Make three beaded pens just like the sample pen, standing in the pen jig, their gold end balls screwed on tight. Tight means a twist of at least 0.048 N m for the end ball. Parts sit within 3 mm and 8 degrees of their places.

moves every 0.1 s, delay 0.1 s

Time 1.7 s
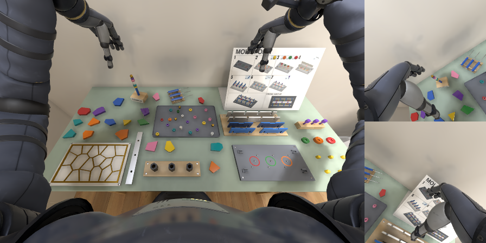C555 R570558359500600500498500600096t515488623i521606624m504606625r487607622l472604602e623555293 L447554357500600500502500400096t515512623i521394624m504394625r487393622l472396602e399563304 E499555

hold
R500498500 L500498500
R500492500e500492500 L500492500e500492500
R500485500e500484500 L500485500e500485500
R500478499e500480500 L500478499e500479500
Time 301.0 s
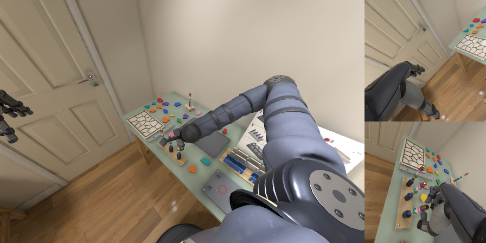C543 R500631346501600500439501579012t518528606i517566608m506543574r490540566l478539559e586551338 L393558311500600500551500414096t515512623i521394624m504394625r487393622l472396602e378566241 E469544

R501500501500453501500
R499499501500461501500
R498499502499471501500e503485497
R499499501499478501500
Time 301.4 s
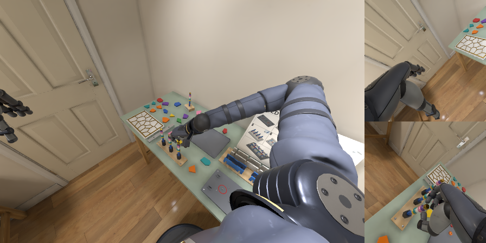C543 R499631346501600500409501542012t518528606i517566608m506543574r490541566l479539559e593546334 L393558311500600500551500414096t515512623i521394624m504394625r487393622l472396602e378566241 E469544

R499500501500479501500e490480503
R500500501500479500500e488480504
R500499502500480500500e492491503
R500500501500480500500e500507501
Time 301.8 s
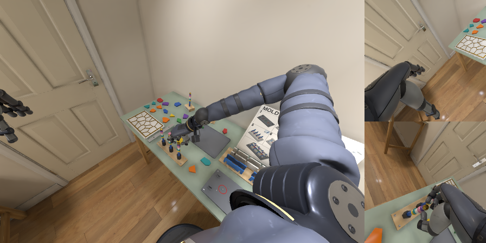C543 R499631347500600500400500509012t518528606i517566608m506543574r490541566l479539559e590540335 L393558311500600500551500414096t515512623i521394624m504394625r487393622l472396602e378566241 E469544

R499500499500479500500e504519501
R500500499500479500500
R500500499500479501500e503521501
R499500499500471500500e497528504
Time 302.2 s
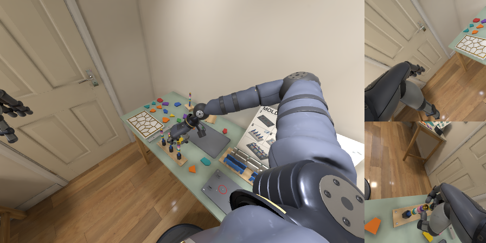C543 R499631346500600500403500477012t518528606i517566608m506543574r490541566l479539559e591548335 L393558311500600500551500414096t515512623i521394624m504394625r487393622l472396602e378567241 E469544

R499500499500460500500
R499500499499452500500
R498500499500448500500
R499500499500447500500
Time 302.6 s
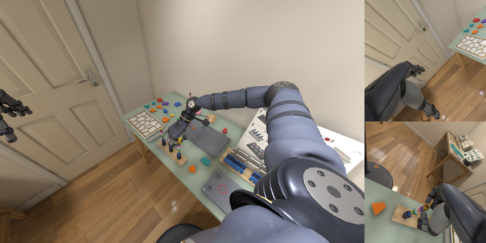C543 R499631346500600500441500419012t518528606i517566608m506543574r490541566l479539559e581556340 L393558311500600500551500414096t515512623i521394624m504394625r487393622l472396602e378566240 E469544

R500500499500447500500e454503515
R500500499500447500500
R500500499501447499500
R500501499501447499500e456494507
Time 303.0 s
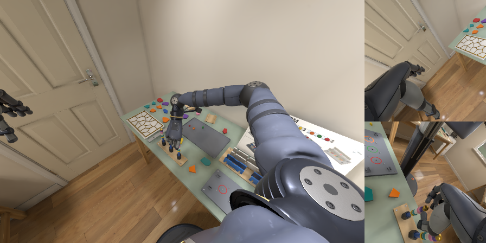C543 R499631345499600499515499401012t518528606i517566608m506543574r490541566l479539559e563558345 L393558311500600500551500414096t515512623i521394624m504394625r487393622l472396602e378566241 E469543

R501500500501447499500e459487505
R501499500502447499500
R501500500502447499500e473490500
R502501500501459499500
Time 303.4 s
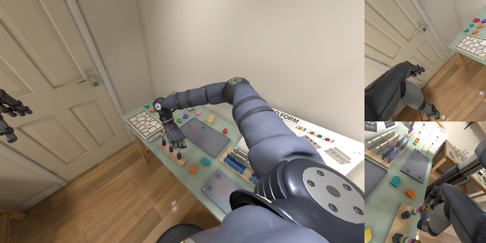C543 R499631345500600499574500433012t518528606i517566608m506543574r490541566l479539559e548554347 L393558311500600500551500414096t515512623i521394624m504394625r487393622l472396602e378566241 E469544

R501499501501479499500
hold
hold
hold
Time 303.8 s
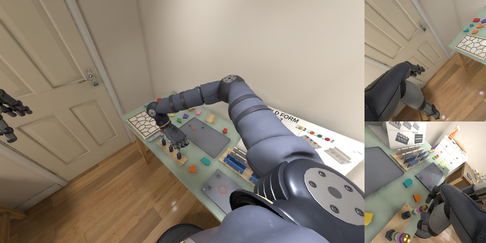C543 R499630345501600500585499448012t518528606i517566608m506543574r490541566l479539559e546553346 L393557311500600500551500414096t515512623i521394624m504394625r487393622l472396602e378566241 E469544

Rt500505500i501495500
hold
Ri501495500
Ri500495500
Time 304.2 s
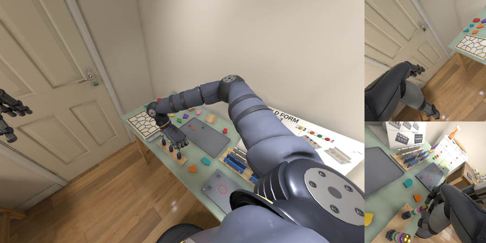C543 R499630345501600500585500448006t518532606i518562608m506543574r490541566l479539559e546553347 L393557311500600500551500414096t515512623i521394624m504394625r487393622l472396602e378566241 E469544

Rt500501500i500495500
Ri500494500
R500500500500512500500t500500499i500498498
R500501500500533500500t501502498i501497497m500500497r500500497l500500498
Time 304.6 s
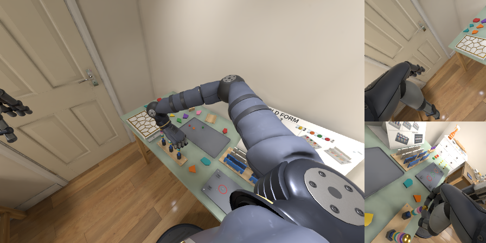C543 R499630345501600500578500437004t517532606i518558608m506543574r490541566l479539559e547553347 L394557311500600500551500414096t515512623i521394624m504394625r487393622l472396602e378566241 E469544

R500501501500547500500e523506500
R500500501500552501500t501504499i501496499m500500497r500500497l501500497
R500500501500553501500m500500497r500500497e534502498
R500500501500553501500t500503499m500500497r500500497l501501497
